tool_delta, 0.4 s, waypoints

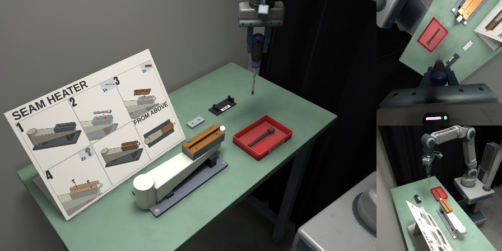R 187 443 838, 4 100 5, -100 4 6, 31. Camera 730, -1 66 76, 100 1 0

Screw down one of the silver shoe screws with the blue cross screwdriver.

R598557475496503445494
